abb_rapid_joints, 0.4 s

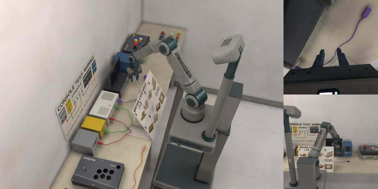R joints 24 39 3 96 -3 45 27, 565 -204 111, 0 0 -100, -73 -69 0, 36. Torso joints 595. Base. Camera 28 1195 1505, 22 -66 -72, -94 -33 1
MoveAbsJ [24.0,39.0,3.3,96.2,-2.9,44.9,27.2], vmax, fine, tool0;
g_MoveTo 35.8;
Set_torso [594.9];
Set_base [0.0,0.0,0.0];

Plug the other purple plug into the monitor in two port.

MoveAbsJ [27.3,41.9,-1.1,92.1,0.8,45.7,33.8], vmax, fine, tool0;
